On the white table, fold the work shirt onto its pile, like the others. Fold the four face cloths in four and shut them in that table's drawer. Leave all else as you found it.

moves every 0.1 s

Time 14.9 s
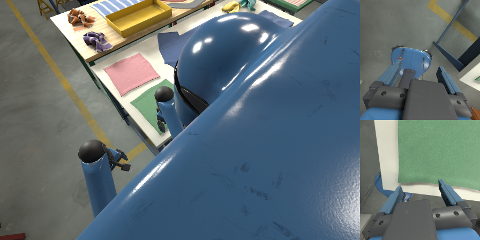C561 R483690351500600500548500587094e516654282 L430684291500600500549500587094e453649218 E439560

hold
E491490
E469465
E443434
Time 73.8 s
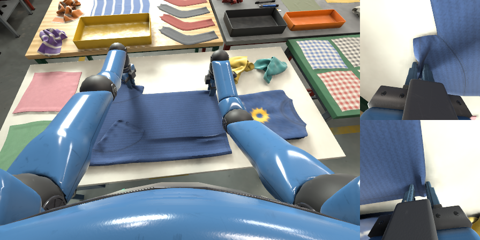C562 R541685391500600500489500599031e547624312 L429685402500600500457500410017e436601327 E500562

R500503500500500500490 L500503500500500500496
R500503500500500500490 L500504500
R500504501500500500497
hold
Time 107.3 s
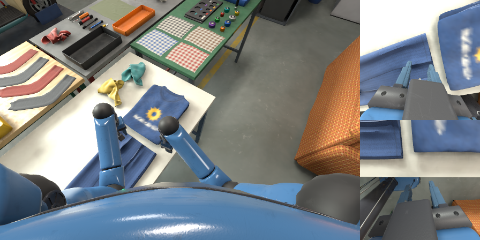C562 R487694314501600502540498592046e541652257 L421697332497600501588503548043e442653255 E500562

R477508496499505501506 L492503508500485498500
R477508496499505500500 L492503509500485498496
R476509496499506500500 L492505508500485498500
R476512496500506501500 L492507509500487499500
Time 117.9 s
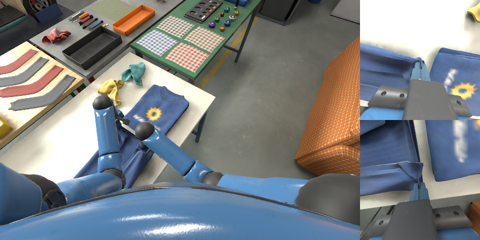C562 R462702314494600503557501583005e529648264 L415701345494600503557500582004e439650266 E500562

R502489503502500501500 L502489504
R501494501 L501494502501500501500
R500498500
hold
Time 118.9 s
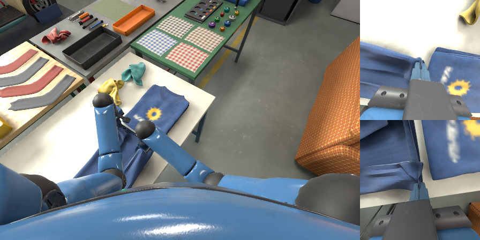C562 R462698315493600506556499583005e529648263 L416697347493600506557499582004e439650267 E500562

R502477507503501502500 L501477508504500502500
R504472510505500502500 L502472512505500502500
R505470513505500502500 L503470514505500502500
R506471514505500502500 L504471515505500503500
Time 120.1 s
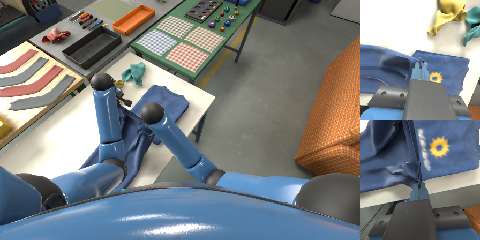C562 R467673328485597521557492581005e530648266 L420673360485597521558491581004e440648276 E500562

hold
B501499500
B505497500
B511493500
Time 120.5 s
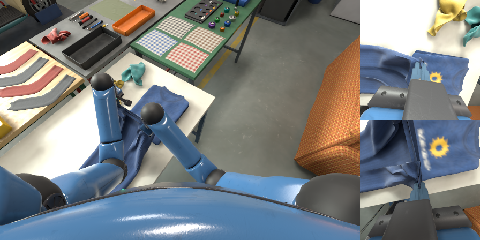C562 R467673328485597521557491581005e530648267 L420673361485597521558491581004e440648276 E500562

B517489500
B522485500
B527482500
B531479500
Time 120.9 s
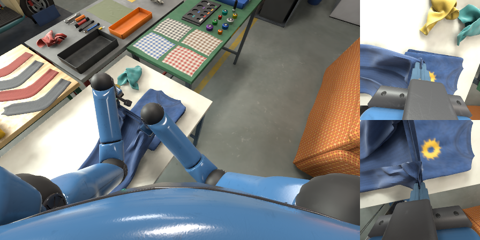C562 R467673328485597521557491581005e532648268 L420673361486597521558491581004e441648278 E500562

B533478500
B533478500
B533478500
B533478500
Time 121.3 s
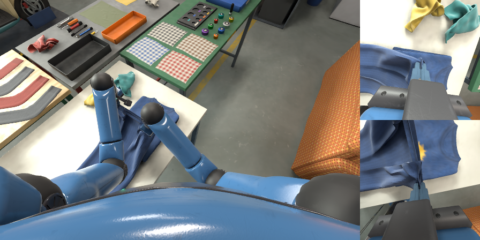C562 R467673328485597521557492581005e530648266 L420673360485597521558491581004e440648276 E500562

B531479500
B528481500
B524484500
B519488500
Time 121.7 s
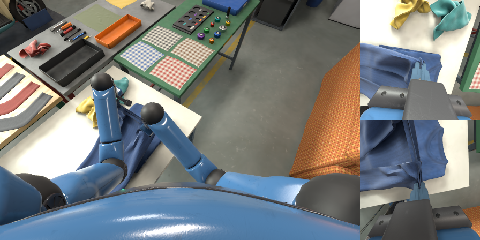C562 R467673328485597520557492581005e529648265 L419673360485597521558491581004e439648275 E500562

B513491500
B507495500
hold
hold
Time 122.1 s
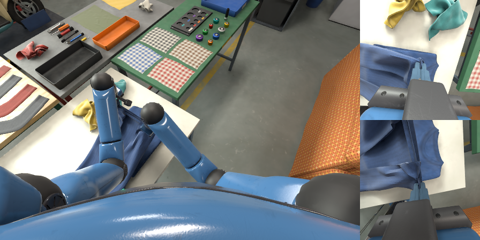C562 R467673328485597521557492581005e530648266 L419673360485597521558491581004e440648275 E500562

hold
hold
hold
hold
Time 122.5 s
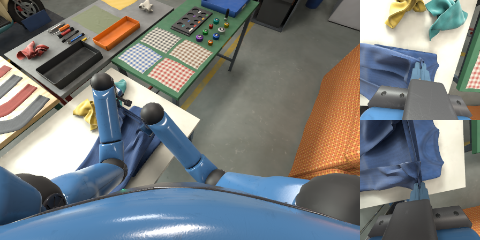C562 R467673328485597521557491581005e530648266 L420673361485597521558491581004e440648276 E500562

hold
hold
hold
R502503503499500500500 L502503503499500500500
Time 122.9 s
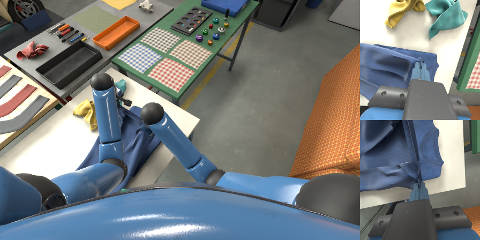C562 R467673328485597521557492581005e530648266 L420673361485597521558491581004e440648276 E500562

R504508507498500499500 L504508507498500499500
R507513510496500499500 L507513511497500499500
R508516512495500499500 L508516513496499499500
R508517513495499498500 L508517513495499499500
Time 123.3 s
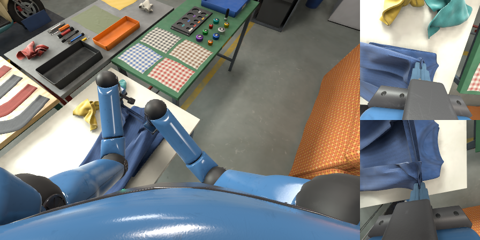C562 R469678332486598515557495582005e530647269 L422678365487598516557495582004e440646280 E500562

R508517513495499498500 L508518512495500499500
R508518512495500499500 L507518512496500499500
R508518511496500499500 L507518511496500498500
R507518510495500498500 L507519511495500498500
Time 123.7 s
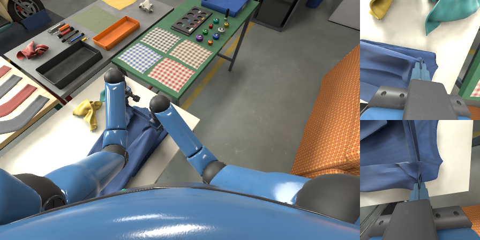C562 R473687338488599508556501583005e530646273 L426687370489599508557500582004e440643287 E500562

R507519510494500498500 L507519511495500498500
R507520510494500499500 L506519511496500498500
R506520510494500499500 L506520510496500498500
R506521509493499499500 L506520509495500499500
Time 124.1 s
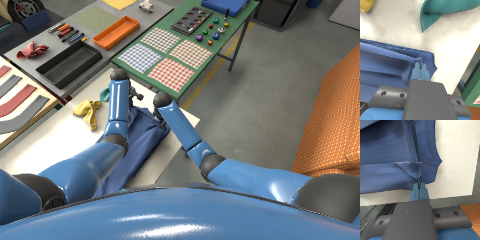C562 R476696342490600498556507582005e528643279 L429696375492600500557505582004e440638295 E500562

R506521507493499500500 L505520508495499499500
R505521506492500502500 L504521507495499499500
R504521505491500503500 L504521506495500500500
R503517504492500503500 L503516505496500501500
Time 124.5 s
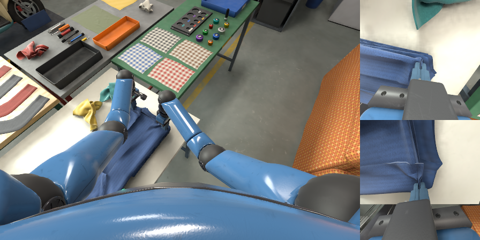C562 R478706345488598485555519581005e527639287 L431706378493599491556511582004e440630305 E500562

R502512502495500502500 L502511503497500501500
R502507501498500501500 L502506501
L501507500
hold
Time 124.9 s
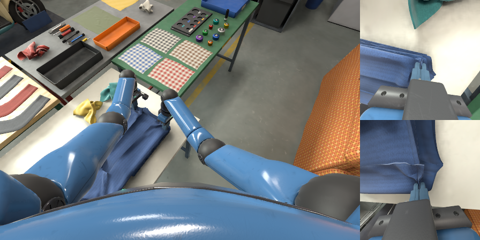C562 R478707347485597481554524580005e526637292 L431707380492599489556514582004e440626311 E500562

hold
hold
R501506500 L501506500
R502502501500500498500 L501503500500501499500
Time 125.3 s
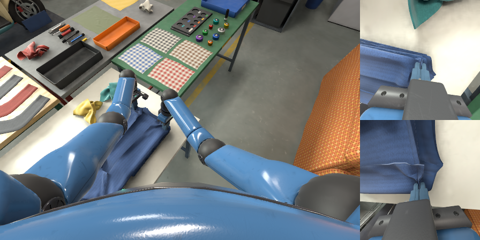C562 R478707347486597480555524580005e526637291 L431707380492599489556514582004e441626311 E500562

R503499502501500497500 L501500501
R504499504503500496500 L504499504501500498500
R506499506505500495515 L506499507502500497516
R505499506506500495500 L505499506503500497500
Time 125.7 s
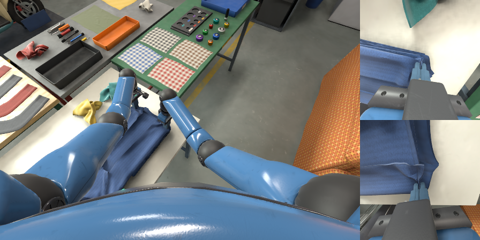C562 R480706348491599486556517581005e526638289 L433707381495599490556511582004e441626310 E500562

R504500504506500496524 L503500504504500498524
R504500505506500496500 L503501504504500498500
R505500507506500496530 L505501508504500497513
R507501511506500496500 L508501511504500497500
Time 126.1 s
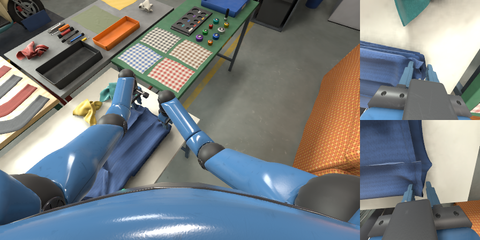C562 R482707351497600495557506582035e526639287 L435707384499600496557504582035e441627309 E500562

R510501514505500496506 L510500514504500498503
R511499515503500497500 L510499515504500499500
R510498514502500498500 L509498512504500499500
R507496511 L508496509504500500500
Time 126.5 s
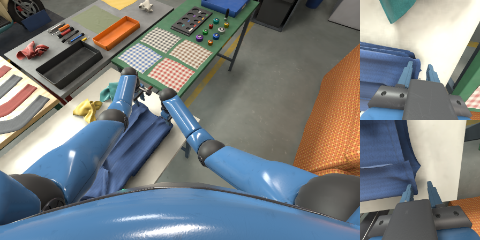C562 R486706357501600499557500582038e526638289 L439706389500600502557498582037e442624311 E500562

R505493508 L507494506503500501503
R503491503 L504491502502500501500
R501489500500500500503 L502489499
R500488498 L501488497501500501500
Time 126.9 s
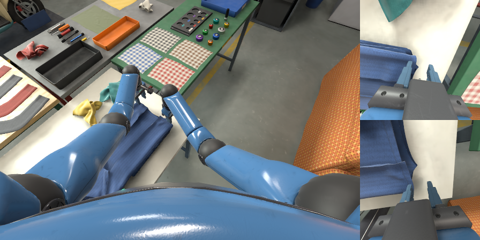C562 R487702358501600499557500582040e527637290 L440702390499600505557497582040e443626309 E500562

R500486498 L501487498
R500485497 L501485498501500501500
R500484497 L500484497501500501504
R499486498 L500486496
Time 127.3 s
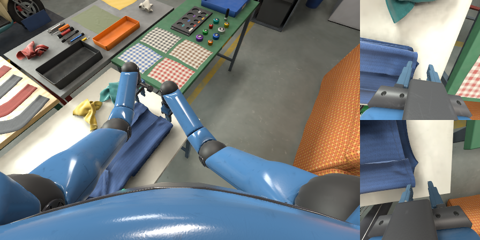C562 R487695357501600499557500582041e527638289 L440695389497600507557496582041e444630306 E500562

R499490498 L500490497
R500494498 L500495499500500500497
L500498500
R500500500
